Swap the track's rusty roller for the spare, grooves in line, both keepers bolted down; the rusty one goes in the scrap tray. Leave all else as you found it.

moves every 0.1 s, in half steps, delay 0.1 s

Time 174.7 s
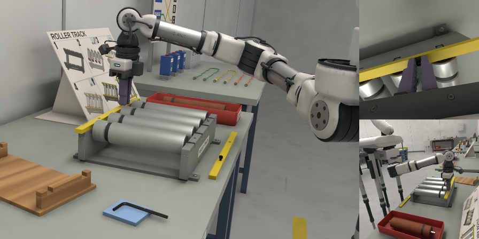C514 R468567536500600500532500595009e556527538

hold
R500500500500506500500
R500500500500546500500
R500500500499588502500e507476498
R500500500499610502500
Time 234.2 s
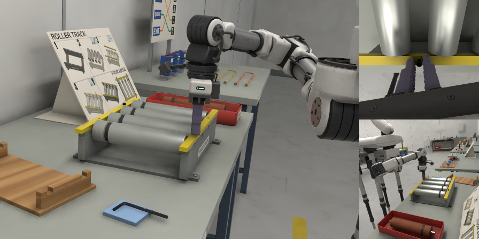C514 R517566482500600501491499600014e581523543

hold
hold
hold
R500500500500500500486
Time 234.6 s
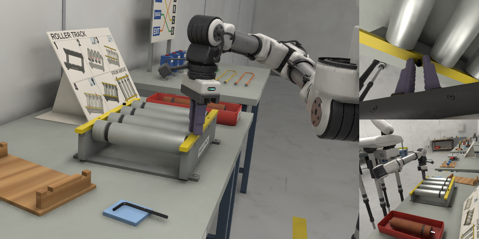C514 R517566482500600501461499592014e580526544

hold
hold
hold
hold
hold
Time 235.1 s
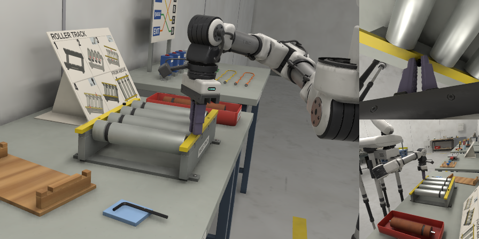C514 R517566482500600501461499592009e580526544

R500500500500522500500
R500500500500564500500e514462493
R500500500500598500500
R500500500500612500500
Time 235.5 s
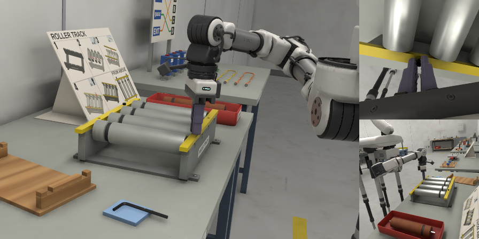C514 R517566482500600501501499600008e582520542

R500500500500614500500
R500500500502614501500
R500500500502612501500e511470491
R500500500502612501500e505488497
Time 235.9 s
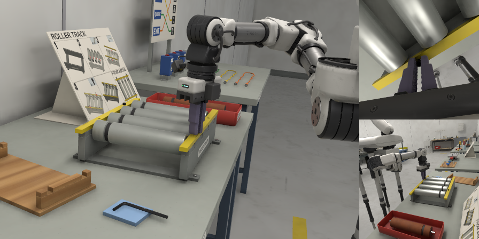C514 R517566482500600501568499574008e585512540

R500500500499614502500e503496497
R500500500500614503500e502504501
R500500500502614501500e498498499
R500500500500612500500e499502502
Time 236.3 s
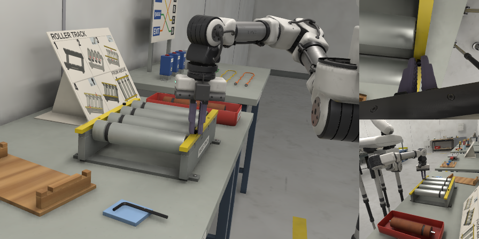C514 R517566482501600501599500489008e586510539

R500500500499612502500e501500498
R500500500500614503500e501500498
R498500499502614501500e499502502
R498500499502614501500e500496500
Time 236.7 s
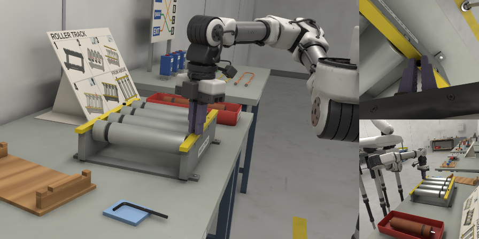C514 R517567482500600501566500425008e586510539

R500500500500614503500e498502499
R500500500500614503500e503500500
R500500500500612500500e500500500
R500500500500612500500e497502500
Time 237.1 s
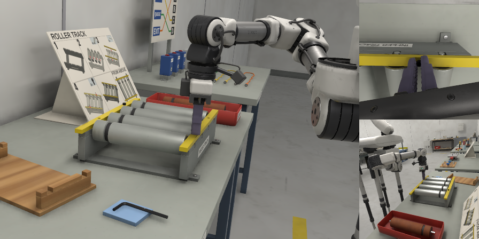C514 R517567482500600501489501401008e586510540

R500500500500614500500e500498500
R500500500502614501500e499502502
R500500500502614501500e500500500
R500500500502614501500e500500500
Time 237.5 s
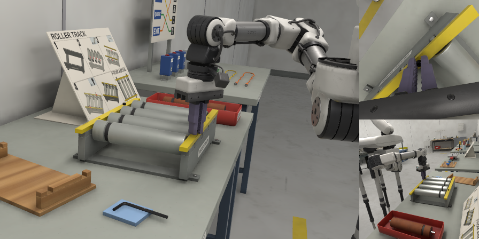C514 R517567482500600501419501442008e586510540

R500500500499614502500e498502499
R500500500499612502500e504494498
R500500500500592500500
R500500500500548500500
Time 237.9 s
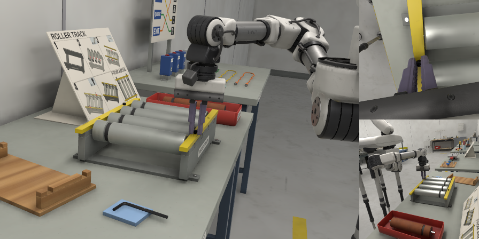C514 R517567482500600500402500519008e586510539

R500500500500514500500
hold
hold
R500500500500500500515
R500500500500500500506
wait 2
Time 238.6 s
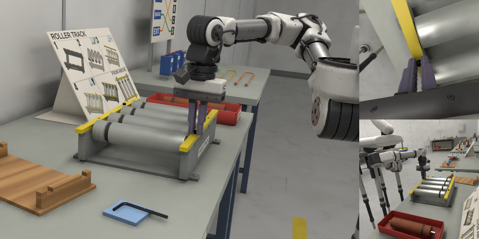C514 R517567482500600500405500532008e587507538

hold
hold
R500500500500478500500e495516506
R500500500500436500500
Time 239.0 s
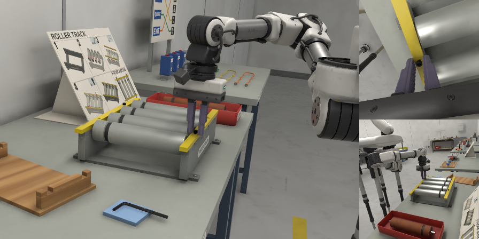C514 R517567482500600500405500532014e587507538

R500500500500402500500
R500500500500388500500e479558516
R500500500501386498500
R498502499501386498500
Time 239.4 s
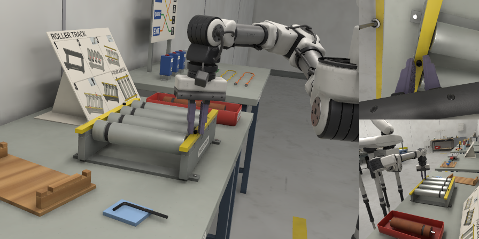C514 R517567482500600500404500471014e584516542

R500500500500388500500e492522504
R500500500498388499500e499506502
R500500500500386500500e501496498
R500500500500386500500e503492497
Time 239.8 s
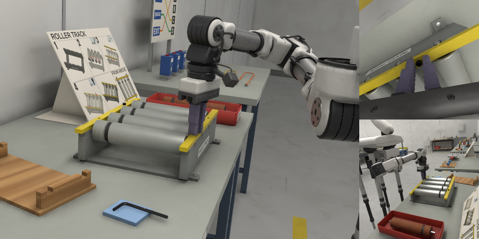C514 R517567482500600501457501410014e581523543

R500500500501388498500e499502502
R500500500501388498500e497500500
R500500500498386499500e500502500
R502500501498386499500e508492499
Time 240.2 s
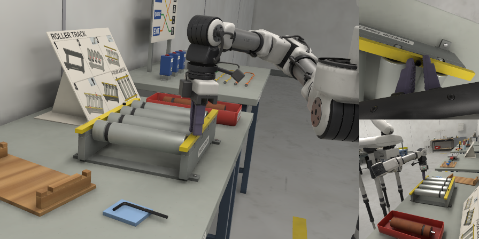C514 R517567482500600501539501408014e581522543

R500500500498388499500e499506502
R500500500500388500500e498500499
R498500499500386500500e500500500
R500498500500386500500e501496498
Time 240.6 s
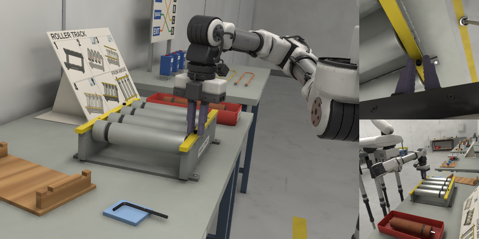C514 R517567482500600500594500467014e581522543

R500500500500386497500e494504500
R499500502501388498500e497500500
R500500500500388500500e504492498
R500500500498386499500e504498501
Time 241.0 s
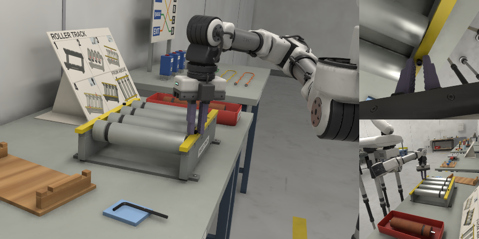C514 R517567482500600501588499548014e581522543

R500500500498386499500e500502500
R500500500500386500500e497506500
R502500501501388498500e501492498
R500500500501388498500e494506500
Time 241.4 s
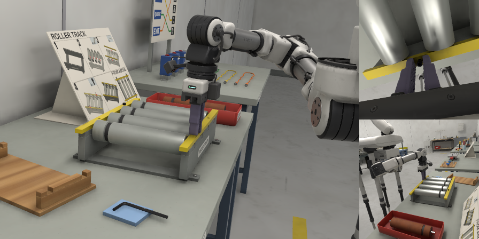C514 R517566482500600500523500597014e582522543

R500500500500408500500
R500500500500450500500
hold
hold
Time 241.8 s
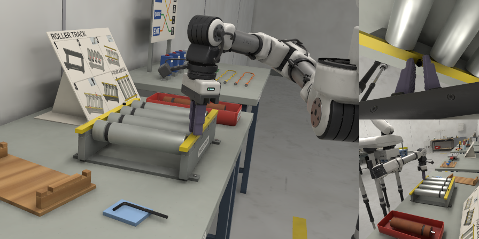C514 R517567482500600501462499592014e580525543

hold
R500500500500500500486
hold
hold
hold
